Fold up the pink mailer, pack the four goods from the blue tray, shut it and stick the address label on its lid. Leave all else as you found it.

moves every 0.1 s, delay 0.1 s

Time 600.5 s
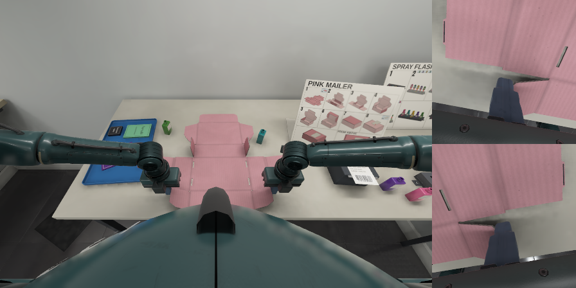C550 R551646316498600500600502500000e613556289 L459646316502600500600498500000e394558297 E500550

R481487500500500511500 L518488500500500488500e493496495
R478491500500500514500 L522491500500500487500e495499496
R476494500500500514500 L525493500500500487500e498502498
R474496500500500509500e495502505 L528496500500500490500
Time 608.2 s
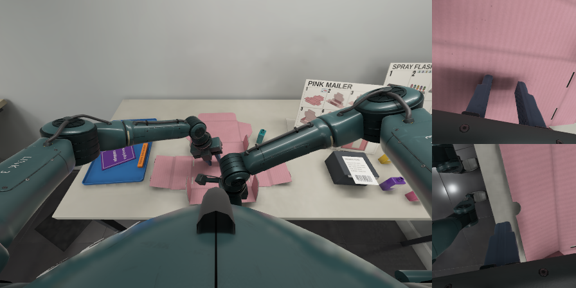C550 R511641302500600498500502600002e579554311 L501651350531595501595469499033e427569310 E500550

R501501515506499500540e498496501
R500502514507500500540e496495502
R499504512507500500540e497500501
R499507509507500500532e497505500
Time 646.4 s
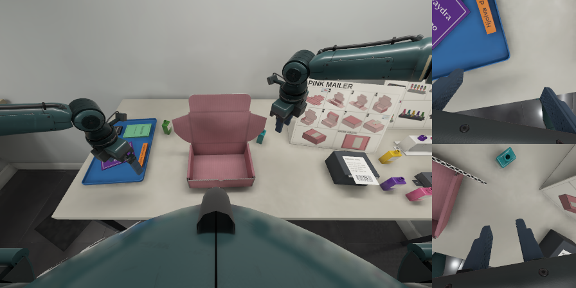C550 R559606355514599508576484564034e600526300 L426623329500600500590500457110e377536280 E500550

L452501464500507501500
L451500464500507501500
L451499465499506500500
L456499469499506500500
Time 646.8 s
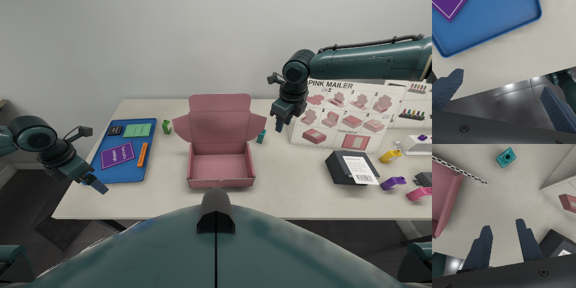C550 R559605355514599509576484563034e600525300 L402622312500600500585500447110e367540255 E500550

L464499475500505501500e498506458
L473499482500504501500
L482499489
L491499495
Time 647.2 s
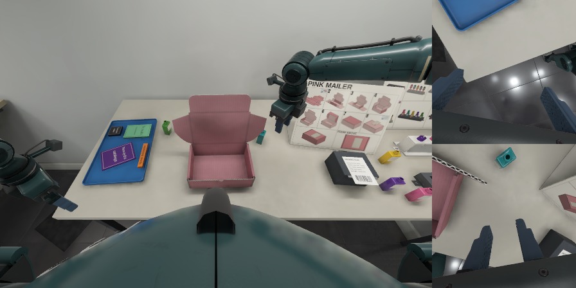C550 R559606355514599509576484563034e600526300 L388623302500600500581500441110e365545235 E500550

hold
hold
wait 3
R500499499
hold
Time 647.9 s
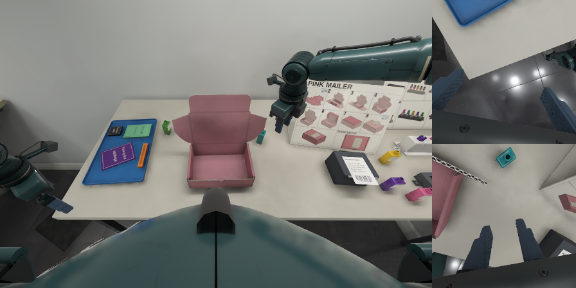C550 R559606355514599509576484563034e600526300 L387622301500600500581500441110e365545233 E500550

hold
hold
B500501498
B500505492
B501511484
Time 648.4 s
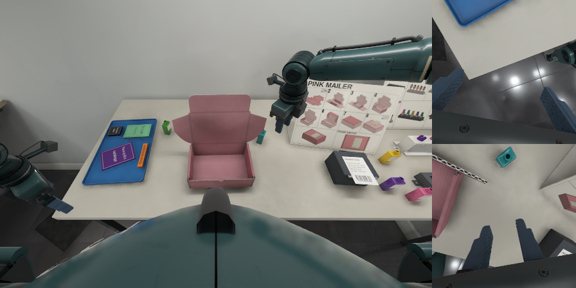C550 R559606355514599509576484563034e600526300 L387622302500600500581500441110e365545233 E500550

B501517475
B501522468
B502527462
B502531456
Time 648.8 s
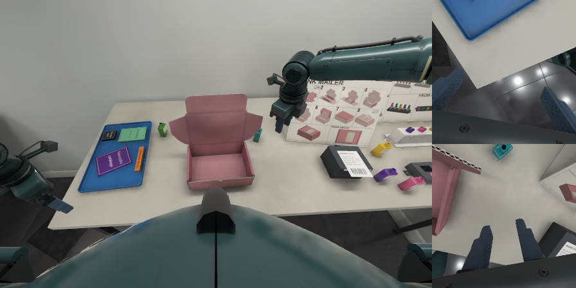C550 R559606355514599509576484563034e600526300 L387622301500600500581500441110e365545233 E500550

B502533452
B503534449
B503535448
B503535449
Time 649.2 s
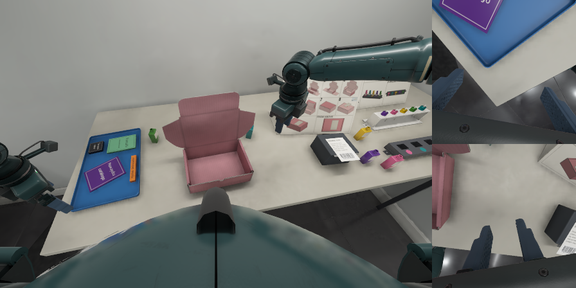C550 R559606355514599509576484563034e600526300 L387622302500600500581500441110e365545233 E500550

B503534450
B502532454
B502529458
B502525463
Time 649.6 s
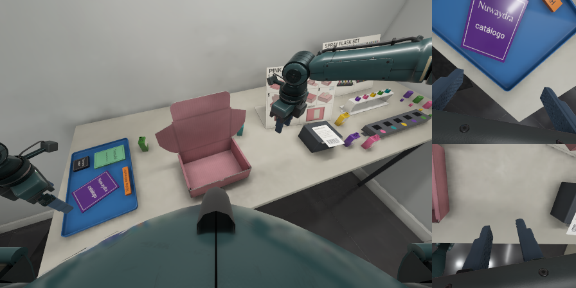C550 R559606355514599509576484563034e601526300 L387623301500600500581500441110e365545233 E500550

B501520470
B501514478
R501500500 B501509486
hold
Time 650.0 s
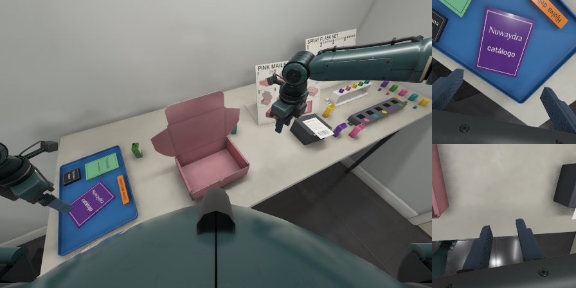C550 R559606355514599509576484563034e601526300 L387623302500600500581500441110e366545233 E500550

hold
hold
hold
hold
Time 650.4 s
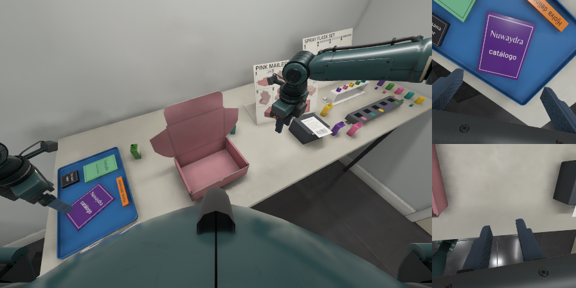C550 R559606355514599509576484563034e600526300 L387622302500600500581500441110e365545233 E500550

L501513504499500499500
L502526508498500498500
L503534510498501497500
L503536511498501496500
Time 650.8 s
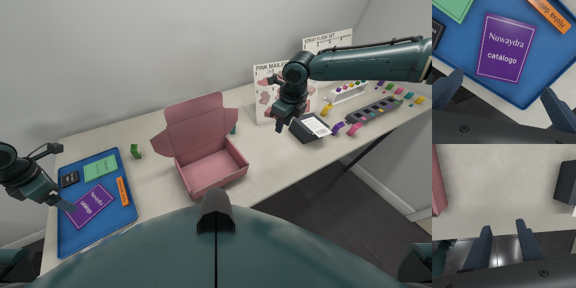C550 R559606355514599509576484563034e600526300 L387628303502600498581498441110e365544238 E500550

L503536510498501497500
L502534509499501498500e505504530
L501528505499500498500e504506520
L501521502500500499500
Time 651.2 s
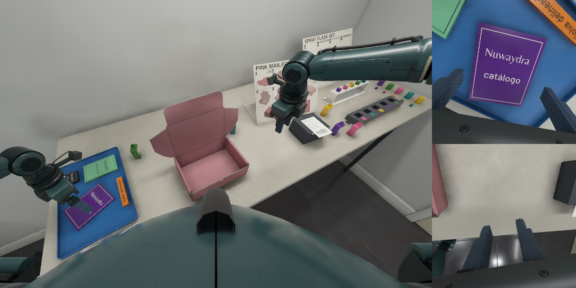C550 R559606355514599509576484563034e600526300 L388642307506600495580493440110e366544253 E500550

L501515500
L501511499
L502506498
L504502497
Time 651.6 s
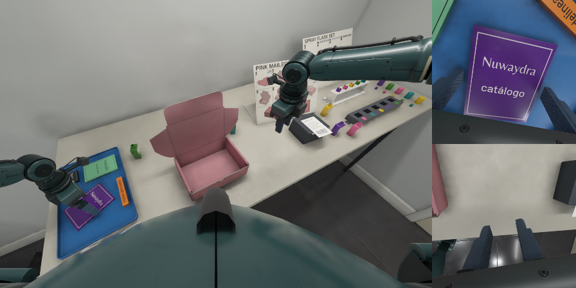C550 R559606355514599509576484563034e600526300 L389651308507600495580492440110e367546257 E500550

L504503496501500502500e500503497
L502504497502500504500e499503495
L502503498502500503500
L501502499502500502500
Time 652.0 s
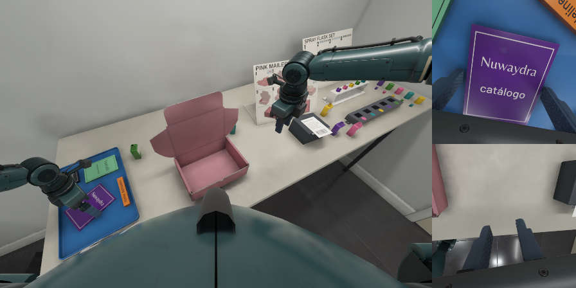C550 R559606355514599509576484563034e600526300 L390652307503600498580497440110e367547256 E500550

hold
hold
hold
L500500500500500500500
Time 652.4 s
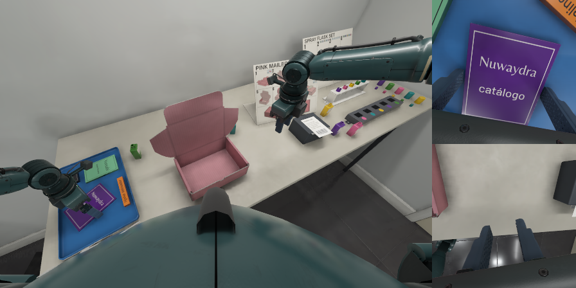C550 R559606355514599509576484563034e600526300 L390652307501600500580500440110e367547256 E500550

hold
hold
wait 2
L500500499
hold
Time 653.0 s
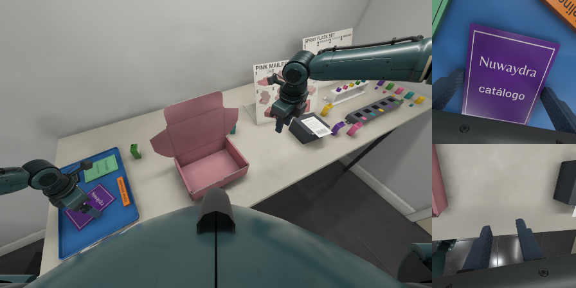C550 R559606355514599509576484563034e600526300 L390652307501600500580500440110e367547256 E500550

L500500499
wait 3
L500500500500500500489
hold
hold
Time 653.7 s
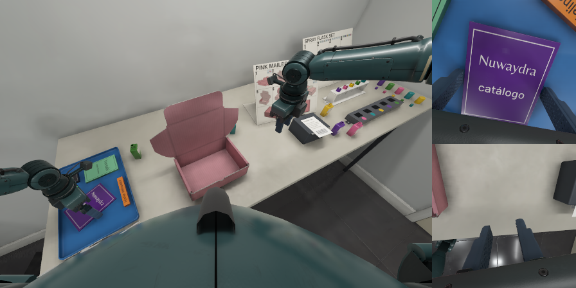C550 R559606355514599509576484563034e600526300 L390652306501600500580500440108e367547255 E500550

hold
L500498500
L500489500500500500492
L500478501
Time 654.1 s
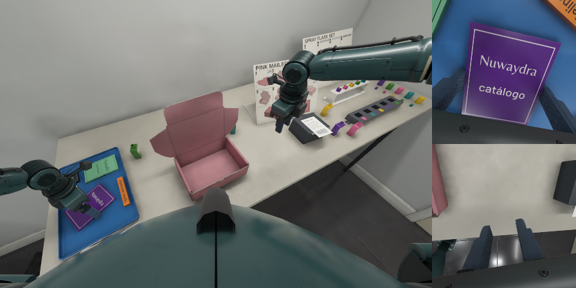C550 R559606355514599509576484563034e600526300 L390651306501600500580500440105e367547255 E500550

L501471500
L504469500500499500500
L509471500500497500500
L516474501499496500500
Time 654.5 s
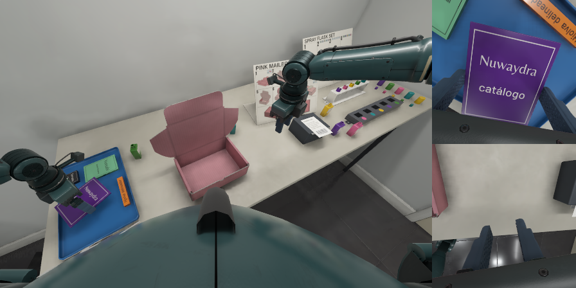C550 R559606355514599509576484563034e600526300 L391639306500600500581500441104e366545248 E500550

L523475501499494500500
L529475501500492500500
L532479501500492500500
L534484501500492500500
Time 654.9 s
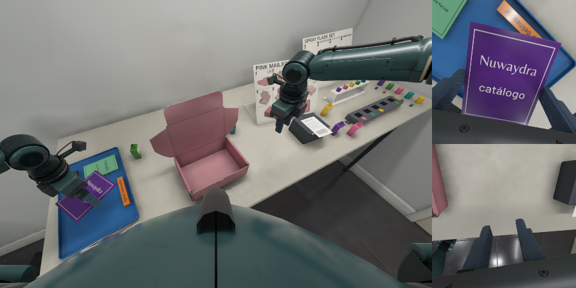C550 R559606355514599509576484563034e600526300 L402628307500600500586500449104e365544247 E500550

L535488502500491500500
L537492502500490500500
L542497502500489499500e508499534
L547499503500488499500
